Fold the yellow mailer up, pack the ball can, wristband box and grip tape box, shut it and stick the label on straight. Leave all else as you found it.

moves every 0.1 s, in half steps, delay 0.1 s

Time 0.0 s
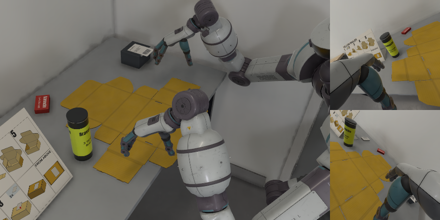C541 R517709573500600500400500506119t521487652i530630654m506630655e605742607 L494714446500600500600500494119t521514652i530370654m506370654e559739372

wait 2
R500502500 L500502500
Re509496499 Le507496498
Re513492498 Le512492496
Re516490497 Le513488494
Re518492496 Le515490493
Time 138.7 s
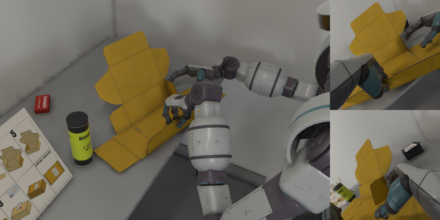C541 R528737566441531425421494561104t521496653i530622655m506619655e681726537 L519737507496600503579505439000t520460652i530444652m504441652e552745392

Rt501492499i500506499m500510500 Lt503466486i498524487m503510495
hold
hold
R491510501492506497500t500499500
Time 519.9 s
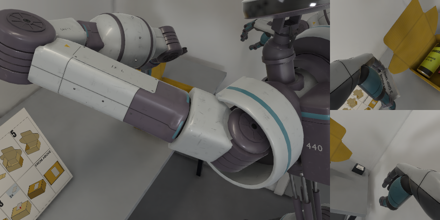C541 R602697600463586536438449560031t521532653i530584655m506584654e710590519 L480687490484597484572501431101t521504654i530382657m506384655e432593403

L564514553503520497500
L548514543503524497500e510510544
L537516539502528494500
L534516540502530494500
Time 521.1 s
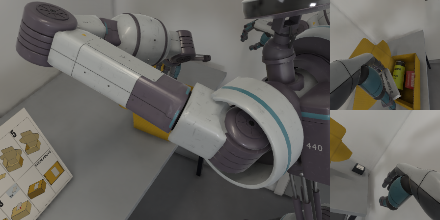C541 R602698600463586536438449560031t521532653i530584655m506584654e710590519 L507698517484599496520500402102t521505654i530382657m506384655e436601426

L517524523502530494500e494520500
L515522523502530494500
L516522521502530494500
L515520523502530494500
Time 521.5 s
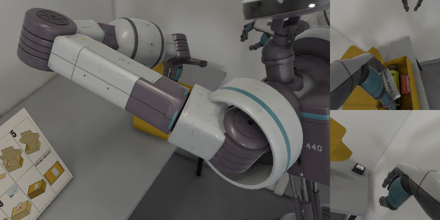C541 R602698600464586536438449560031t521532653i530584655m506584654e710591519 L512703522487599500497500400102t521505654i530382657m506384655e435605428

L514524520501532496500e502508507
L513524517499532496500
L514522516499530496500
L512524515500530494500
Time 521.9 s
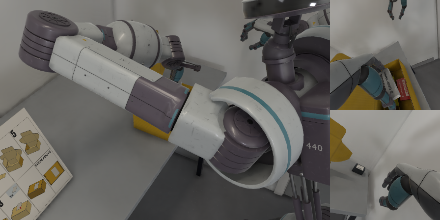C541 R602697600463586536438448559031t521532653i530584655m506584654e710590519 L516708527490599503474500403102t521505654i530382657m506384655e436606429

L510522512500530494500
L509522510499528496500e513482517
L506514506501518498500
hold
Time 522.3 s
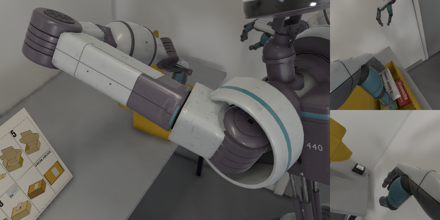C541 R602698600463586536438449560031t521532653i530584655m506584654e710590519 L519713530494600504454501411102t521505654i530382657m506384655e438605433

hold
L498498499
hold
hold
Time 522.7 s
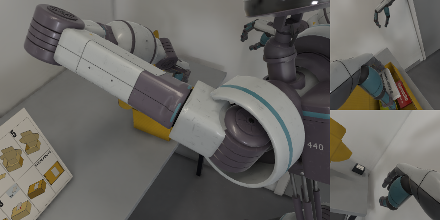C541 R602698600463586536438449560031t521532653i530584655m506584654e710590519 L519714530494600505451501413102t521505654i530382657m506384655e438605433

L500524500
L500546500
L500560500
L502556501
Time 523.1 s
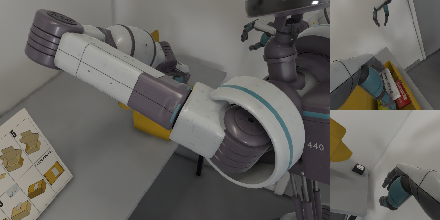C541 R602698600463586536438449560031t521532653i530584655m506584654e710590519 L519719530495600505451501413102t521505654i530382657m506384655e437609434

L502554501e496548511
L500550500
L501552498
L500548500t499490502
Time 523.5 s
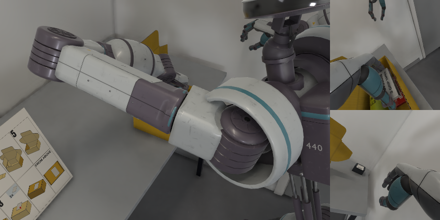C541 R602698600464586536438449560031t521532653i530584655m506584654e710590519 L519730530495600504451501413102t521505654i530382657m506384655e436620436

L501532498
L500510500
hold
L500500500
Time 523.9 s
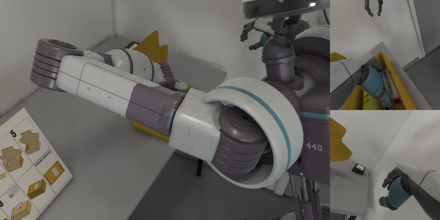C541 R602698600463586536438449560031t521532653i530584655m506584654e710590519 L519737530494600505451501413102t521505654i530382657m506384655e435627436

hold
L500506500
L499510502
L499512502
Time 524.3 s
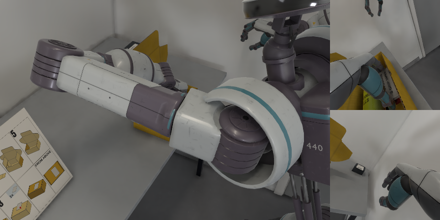C541 R602698600463586536438449560031t521532653i530584655m506584654e710590519 L519737530494600505451501413102t521505654i530382657m506384655e435628436

L500510500
L503510499
L502510501
L500510500
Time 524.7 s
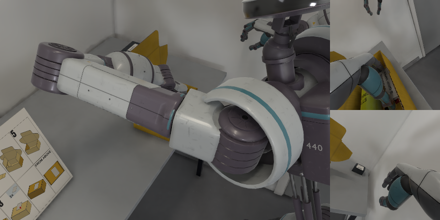C541 R602698600463586536438449560031t521532653i530584655m506584654e710590519 L519740530494600505451501413102t521505654i530382657m506384655e435630437

L500510500
hold
hold
hold
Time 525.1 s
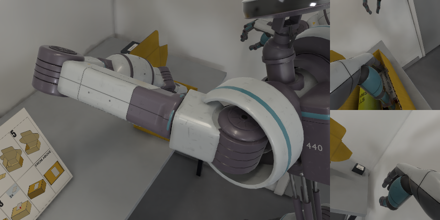C541 R602698600463586536438449560031t521532653i530584655m506584654e710590519 L519742530494600505451501413102t521505654i530382657m506384655e435632437

L500500500
hold
L497502501
L497506501
L497508501
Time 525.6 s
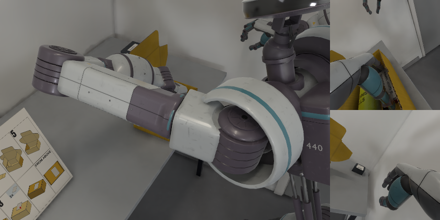C541 R602698600463586536438449560031t521532653i530584655m506584654e710590519 L519742530494600505451501413102t521505654i529382657m506384655e435632437

L500500500
hold
hold
hold
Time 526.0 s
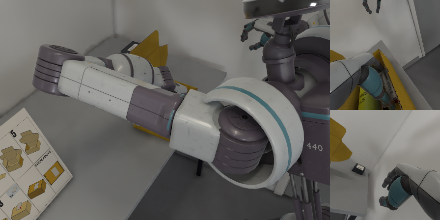C541 R602698600463586536438449560031t521532653i530584655m506584654e710590519 L519742530494600504451501413102t521505654i529382657m506384655e436632437

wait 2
Lt500491502m500507500
Lt500497501i500501500m500503500
Lt500501500i500499500m500499500
hold
Li500499500m500499500
Lt500501500i500499500m500499500
Lt500502499i500497499m500497500
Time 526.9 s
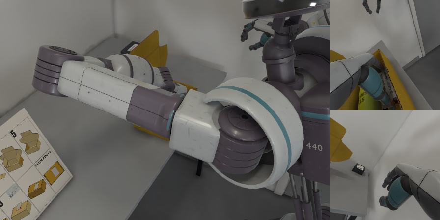C541 R602698600463586536438449560031t521532653i530584655m506584654e710590519 L519742530494600505451501413105t521507654i530380657m506383655e435632437

Lt500508497i500492497m500492500
Lt500508497i500485495m500489500
Lt500506498i500486495m500489499
Lt500502500i500491497
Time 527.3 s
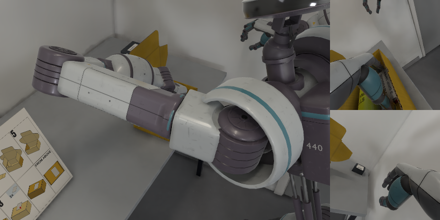C541 R602698600463586536438449560031t521532653i530584655m506584654e710590519 L519742530494600505451501413117t521513652i529376655m506375655e435632437

hold
Li500498499
Li500499500
hold
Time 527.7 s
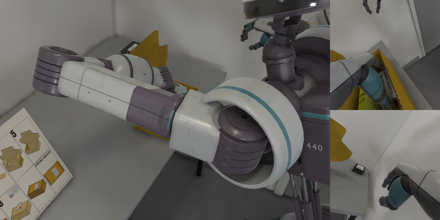C541 R602698600463586536438449560031t521532653i530584655m506584654e710590519 L519742530494600505451501413119t521515651i529370653m506369654e435632437

hold
L500498500
L500490500
L500478500
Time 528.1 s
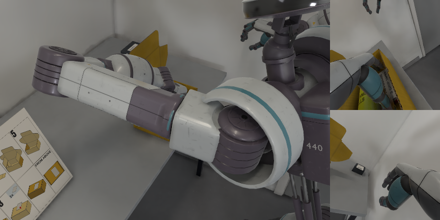C541 R602698600463586536438449560031t521532653i530584655m506584654e710590519 L519742530494600505451501413119t521515651i529369653m506369654e435632437

L502464501
L502454501
L500444500e503444497
L498434499
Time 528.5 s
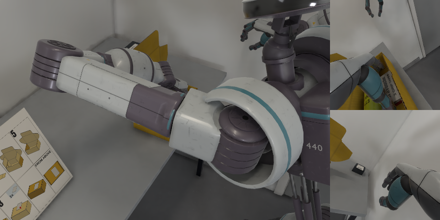C541 R602698600463586536438449560031t521532653i530584655m506584654e710590519 L519735530494600505451502413119t521515651i529369653m506369654e435627436

L501424498
L503414499e510416489
L500402500
L496398499
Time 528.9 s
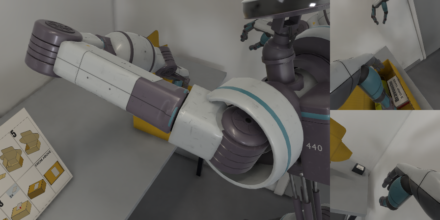C541 R602698600463586536438449560031t521532653i530584655m506584654e710591519 L519719530494600505452502413119t521515651i529369653m506369654e436611434

L496430499e513428481
L499474497
hold
hold
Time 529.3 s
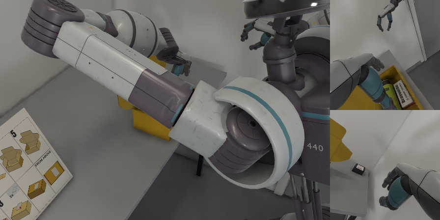C541 R602697600463586536438448559031t521532653i530584655m506584654e710590519 L519704530494600505451502413119t521515651i529369653m506369654e439597431

hold
hold
hold
hold
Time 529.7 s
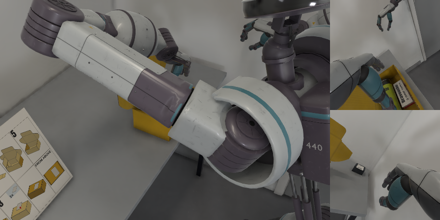C541 R602698600463586536438449560031t521532653i530584655m506584654e710590519 L519705530494600505451501413119t521515651i529369653m506369654e439597431

L500500500
hold
hold
hold
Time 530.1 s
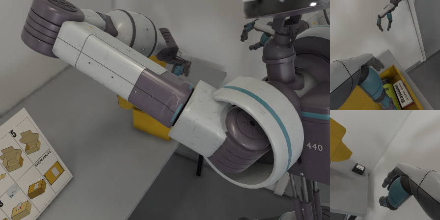C541 R602698600463586536438449560031t521532653i530584655m506584654e710590519 L519704530494600505451501413119t521515651i529369653m506369654e439597431

B498499503
B490497515
B480494533
B469491549
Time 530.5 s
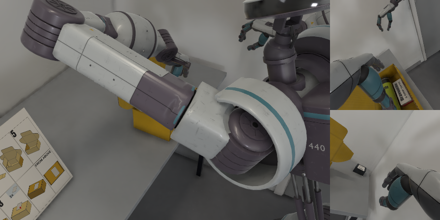C541 R598698600463586535436449558031t521532653i530584655m506584654e710590520 L517705527495600504454501411119t521515651i529369653m506369654e440597428

B462489560
L506496496 B459488564
B461488563
B466489555
